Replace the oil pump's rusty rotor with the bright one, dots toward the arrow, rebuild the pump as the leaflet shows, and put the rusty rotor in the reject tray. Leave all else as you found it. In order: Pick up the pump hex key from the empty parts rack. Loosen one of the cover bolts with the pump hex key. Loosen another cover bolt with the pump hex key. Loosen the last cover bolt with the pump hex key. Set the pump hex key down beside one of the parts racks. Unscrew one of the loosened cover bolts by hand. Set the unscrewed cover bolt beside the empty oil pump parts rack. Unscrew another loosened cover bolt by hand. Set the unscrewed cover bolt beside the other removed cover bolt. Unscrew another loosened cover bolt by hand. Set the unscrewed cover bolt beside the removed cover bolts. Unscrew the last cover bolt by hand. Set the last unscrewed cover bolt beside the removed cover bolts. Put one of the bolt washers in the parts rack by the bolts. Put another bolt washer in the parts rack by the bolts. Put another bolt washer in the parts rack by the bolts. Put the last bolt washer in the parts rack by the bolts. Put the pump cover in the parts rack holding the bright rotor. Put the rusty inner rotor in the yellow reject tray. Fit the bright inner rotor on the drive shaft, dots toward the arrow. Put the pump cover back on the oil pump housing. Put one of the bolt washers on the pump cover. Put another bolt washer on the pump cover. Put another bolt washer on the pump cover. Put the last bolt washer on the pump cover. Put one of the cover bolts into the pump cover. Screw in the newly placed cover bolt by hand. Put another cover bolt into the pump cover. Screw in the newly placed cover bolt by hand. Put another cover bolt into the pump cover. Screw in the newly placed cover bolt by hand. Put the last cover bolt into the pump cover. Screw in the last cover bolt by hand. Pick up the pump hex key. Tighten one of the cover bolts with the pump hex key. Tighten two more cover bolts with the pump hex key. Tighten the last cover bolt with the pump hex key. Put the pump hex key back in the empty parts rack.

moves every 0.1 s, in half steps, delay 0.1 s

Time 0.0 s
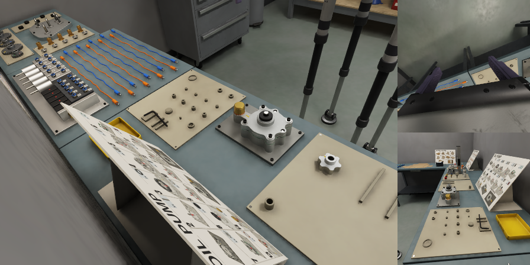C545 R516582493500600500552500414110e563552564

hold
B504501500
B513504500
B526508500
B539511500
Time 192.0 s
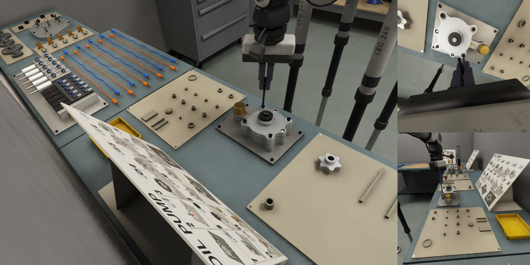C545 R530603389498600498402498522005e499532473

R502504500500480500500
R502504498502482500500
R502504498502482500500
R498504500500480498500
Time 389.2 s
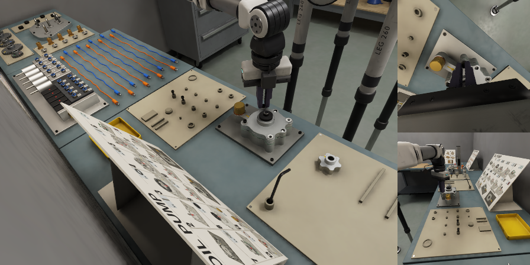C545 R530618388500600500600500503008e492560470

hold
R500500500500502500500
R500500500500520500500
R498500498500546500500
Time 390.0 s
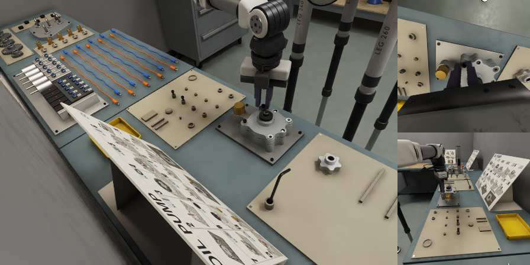C545 R530618388500600501588501453015e492559470

R500500500500608500500
R500500500500608500500
R500500498498608500500
R500500500500608500500e500494502
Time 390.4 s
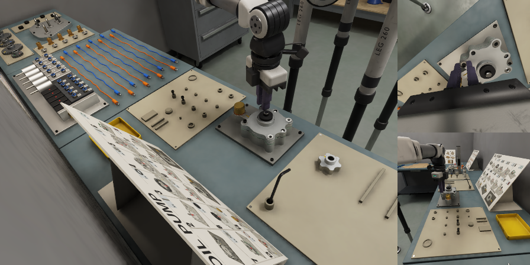C545 R530618388500600501527501404015e492556470

R500500500500608500500
R502502500500606500500
R502502500500606500500
R500500500500608500500
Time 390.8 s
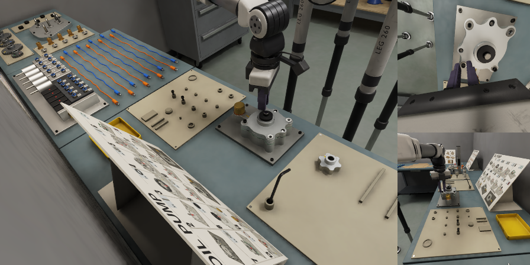C545 R530618388501600501449501414015e492554470

R498500500500608500500
R500500500500608500500
R500500500500608502500
R500500500500608502500e502488500
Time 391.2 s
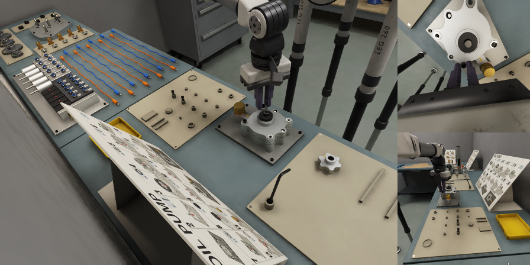C545 R530618388501600500402501479015e493550470

R500500498500608500500
R498500500500608500500
R498500500500606500500
R500500500500606500500
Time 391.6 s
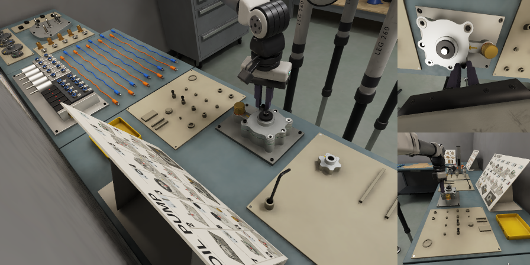C545 R530618388500600500417500556015e493547470

R500500500500608500500
R502500500500608500500e504484498
R500500500500608500500
R500500500500606500500
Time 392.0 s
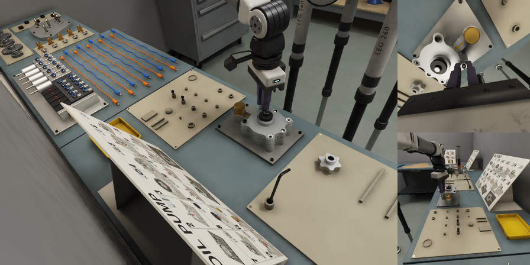C545 R530618388500600500484500599015e494543469

R500498500500592500500
R500498500500570500500
R500500500500542500500e500498498
hold
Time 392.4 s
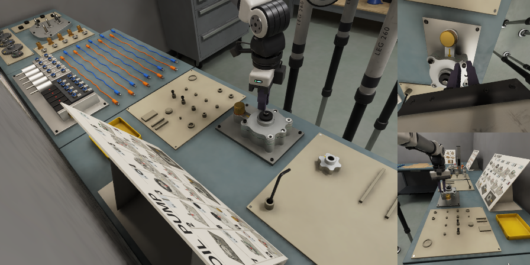C545 R530618388500600500549500587015e495539469

hold
hold
R500500500500500500494
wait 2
R500500500500500500504
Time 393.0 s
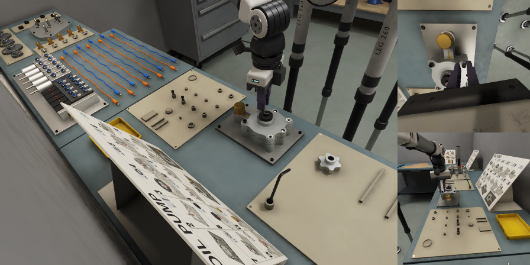C545 R530618388500600500556500583015e495539469

R500500500500500500504
R500500498500500500504
hold
hold
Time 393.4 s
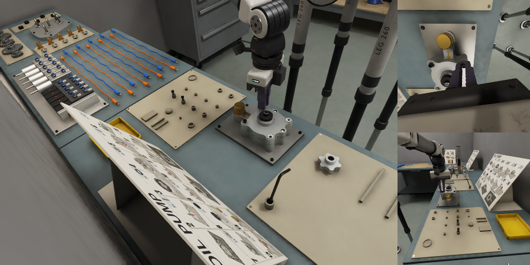C545 R530618388500600500556500583009e495539469

R500500500498498500500
R500500500498480500500
R500500498500454500500
R500500498500426500500
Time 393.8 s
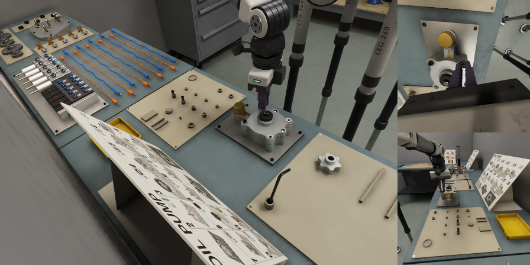C545 R530618388500600500546500589009e495539469

R498500500500406500500
R498500500500396500500
R498500500500392500500
R500500500498392500500
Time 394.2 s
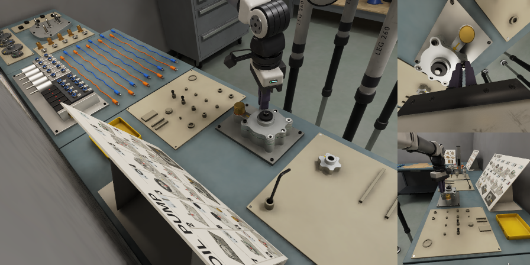C545 R530618388500600500477500597009e494543469

R500500500498392500500e496524504
R500500500500392500500
R500500500500392500500
R500500500500394500500
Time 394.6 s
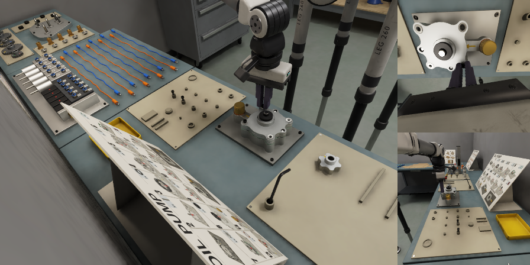C545 R530618388500600500413500550009e493547470

R500500500500394500500
R500500500500392500500e496522502
R500500500500392500500
R500498500500392500500
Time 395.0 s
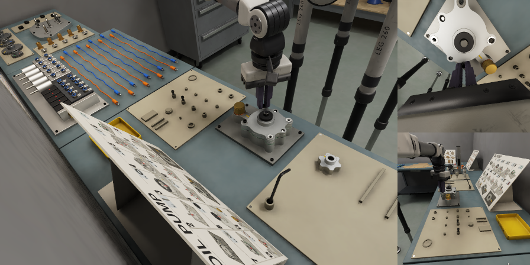C545 R530618388500600500404500472009e493551470

R500498500500392500500
R500498500500392500500
R500498500500392500500
R500498500500392500500
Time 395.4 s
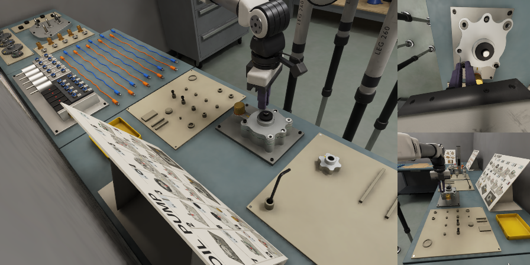C545 R530618388500600500455500411009e492554470

R500498500500392500500e498518500
R500498500500394500500
R500498500500394500500
R498498500500392500500
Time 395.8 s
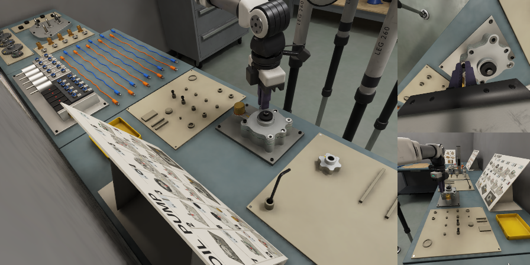C545 R530618388500600500533500406009e492557470

R498498500500392500500
R498498500500392500500
R500500500500394500500
R500502500500408500500e498514498
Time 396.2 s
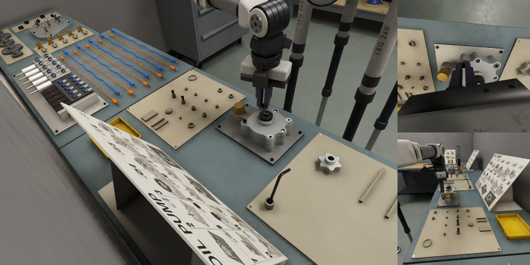C545 R530617388500600500591500459009e492559470

R500500500500430500500
R500500500500458500500
hold
hold
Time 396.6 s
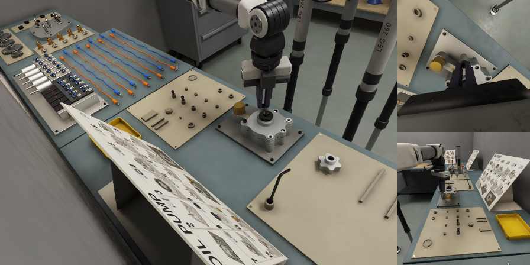C545 R530618388500600500600500503009e492561470

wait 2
R500498500
R500496500
R500492500
R500490500
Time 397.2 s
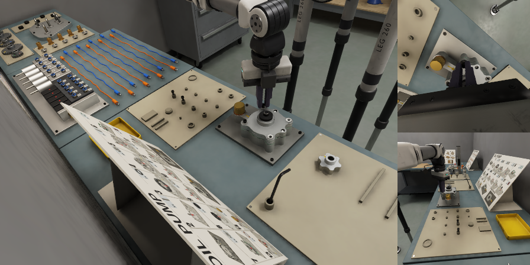C545 R530617388500600500600500502009e492560470

R500490500
R500490500
R500490500
R500490500
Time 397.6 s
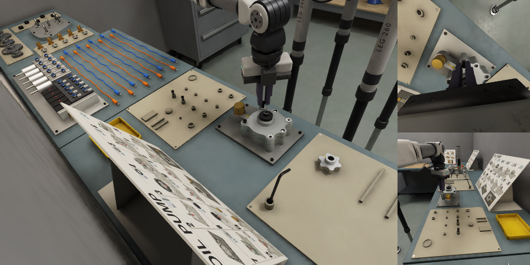C545 R530615388500600500600500502009e492559470

R500488500
R500488500
R500488500
R500490500
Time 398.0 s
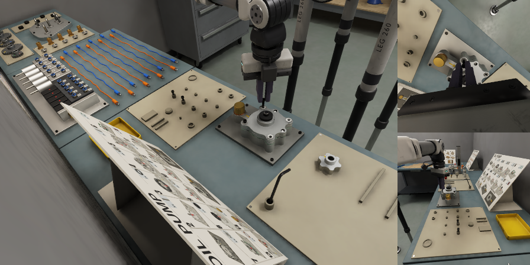C545 R530612388500600500600500502009e492558470

R500494500
hold
R500498500
hold
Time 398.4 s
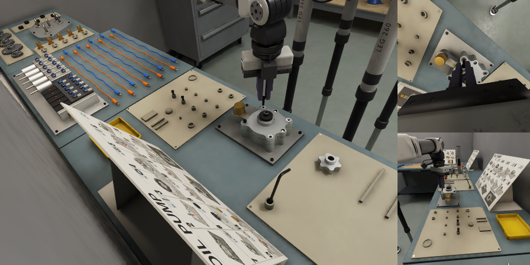C545 R530611388500600500600500502009e492557470

hold
R496494502500506500500
R490486504500512500500
R482484509500520500500
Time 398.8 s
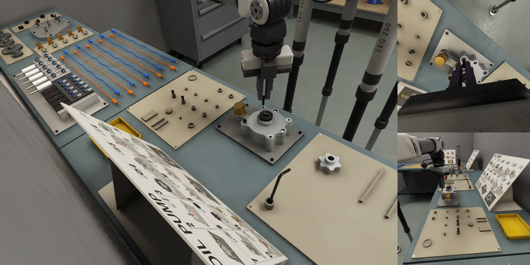C545 R530610388500600500600500501009e492557470

R474488511502526500500e507498520
R466494511502532500500
R464498511500534500500
R464498511500532502500
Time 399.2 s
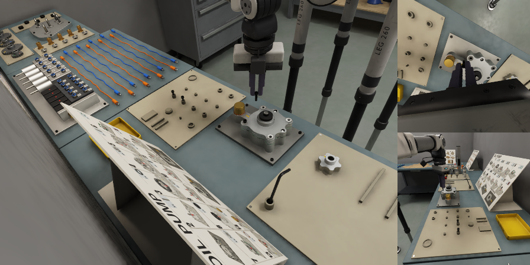C545 R524608390500600501598500482009e493556475

R464500513500532502500
R462500513500534500500
R464502511500534500500
R462502511500532500500
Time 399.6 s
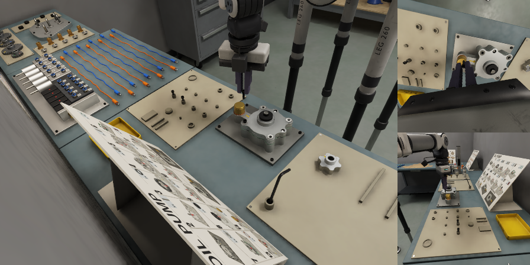C545 R517607393500600501591501458009e495555480

R460502513500532500500
R463502515500534500500
R465502515500534500500
R463506515500532500500
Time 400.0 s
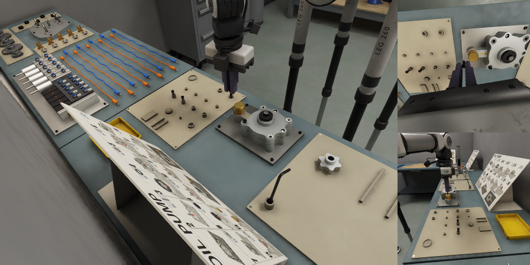C545 R508608396500600501577500436009e497555485

R461512517500532502500
R461514517500532502500
R459514518500534500500
R459514516500534500500
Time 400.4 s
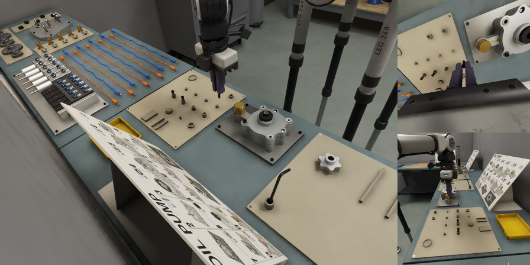C545 R500610400500600501559501419009e499555490

R459516518500532500500
R459516518500532500500
R459516518500534500500
R459514518500534502500
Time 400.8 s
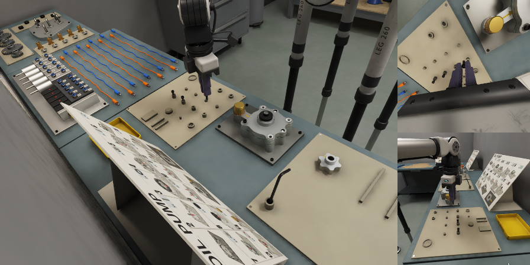C545 R491613403501600501537500407009e500557493

R459514518500532502500
R465516515500530500500
R472520511500526500500
R484526507500518500500
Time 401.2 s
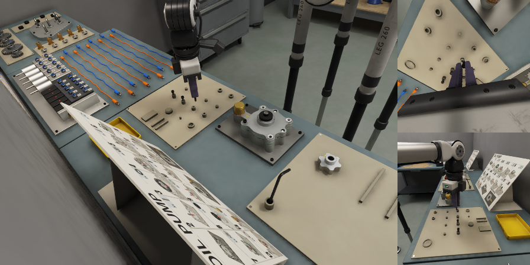C545 R482617407500600501513501401009e501558495

R494528502500512500500
R500520500500508500500
R500508500
hold
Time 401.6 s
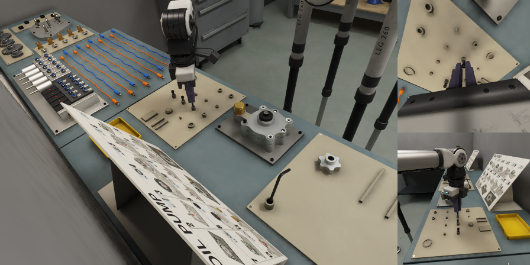C545 R480622408501600501502501400009e501560495

hold
R500500500
R500502500
R500502502
R500502502
R500504502
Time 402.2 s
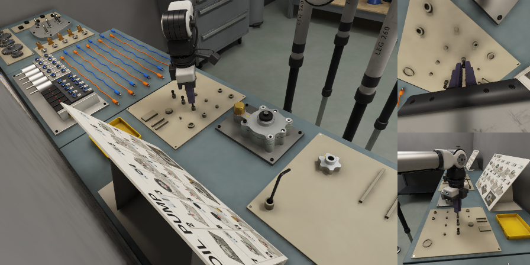C545 R480623408501600501502501400009e501560495

hold
R500504500
R500504500
R500504500
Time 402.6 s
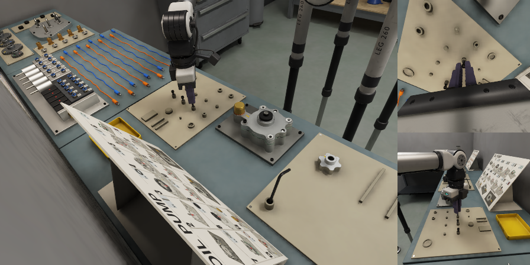C545 R480623408501600501502501400009e501561496

R500504502
hold
R500504500
R500504500
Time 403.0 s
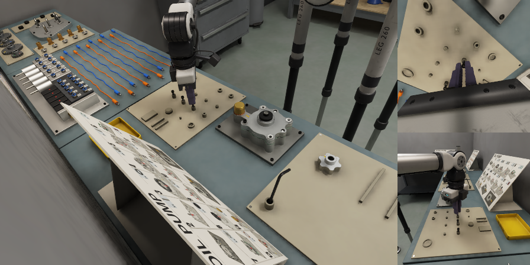C545 R480624408501600501502501400009e501561496

R500504500
R500504500
R500504500
R500504500
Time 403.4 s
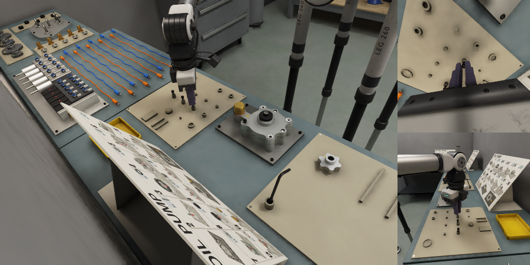C545 R480625408501600501502501400009e501561496

R500504500
R500504500
R500504500
hold
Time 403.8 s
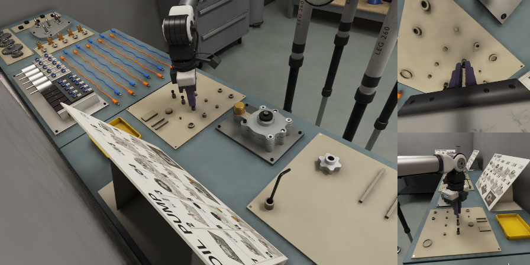C545 R480626408501600501502501400009e501562496

R500504500
hold
R500500500
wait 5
R500500500500500500515
R500500500500500500509
hold
hold
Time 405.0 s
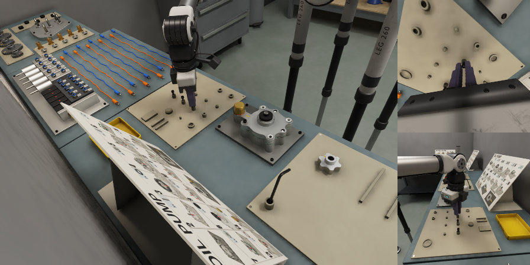C545 R480626408501600501502501400010e501562496

hold
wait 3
R500484500
R504466498
R517460485500506500500
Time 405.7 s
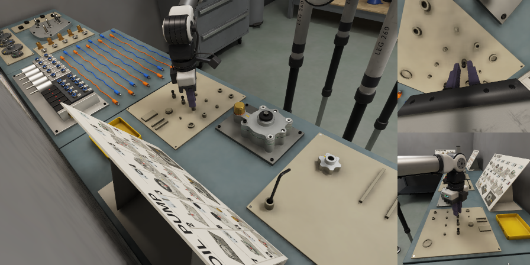C545 R480625408501600501502501400018e501561496

R533464471500514500500
R548470454500520500500
R558474444500524500500
R562476440500526500500
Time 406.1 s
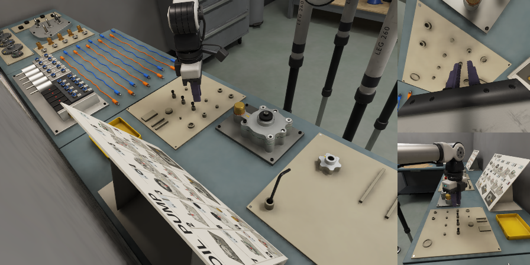C545 R487617402500600501493501400018e499557491

R562480440500526500500
R564484442500524500500
R566488444498522500500
R564494444498520500500
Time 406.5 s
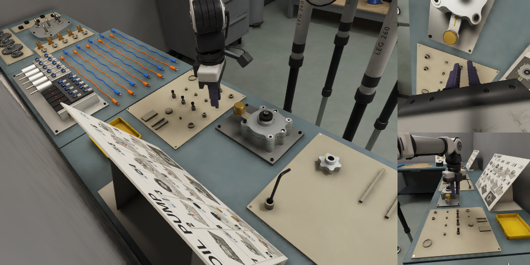C545 R500612389500600501474501403018e495552479

R562502446500520500500
R552512452500518500500
R539518465500516500500
R521522481500514498500
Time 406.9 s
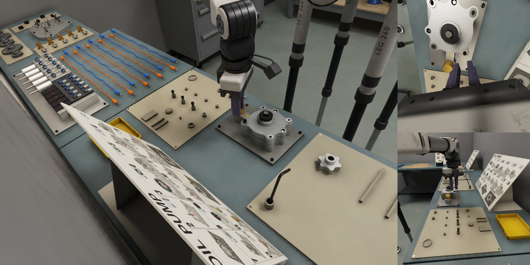C545 R513613378500600501460500408018e492550465

R508524494498512498500
R502516498
R500504500500502500500
R500500500
